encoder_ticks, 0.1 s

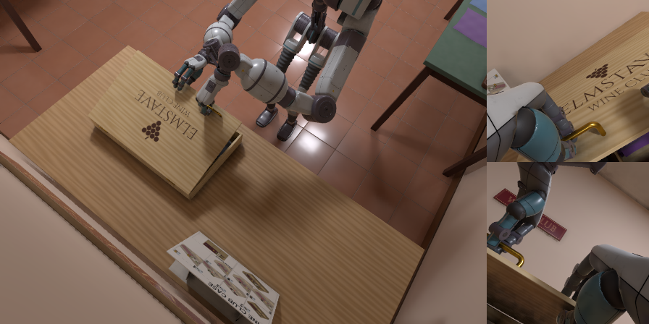R joints 25 29 -11 124 -29 -33 53, 732 -249 1032, 87 -1 -49, 49 -1 87, 21, tips 21 38 153, 30 79 155, 6 80 155. L joints 84 14 -55 99 32 -104 57, 750 -83 1054, -7 0 -100, -100 2 7, 0, tips 22 -50 152, 31 -66 155, 6 -67 153. Torso joints 483. Base. Camera 1327 399 2197, -37 -17 -91, -58 81 8
2331,2382,1917,3463,1722,1671,2652,21,21,38,153,30,79,155,6,80,155,3007,2205,1425,3178,2416,867,2695,0,22,-50,152,31,-66,155,6,-67,153,483,0,0,2048

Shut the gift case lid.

2330,2382,1918,3464,1722,1671,2652,24,21,36,153,30,80,155,6,80,155,3008,2206,1426,3180,2417,866,2694,0,23,-64,147,29,-52,149,6,-64,151,483,0,0,2048
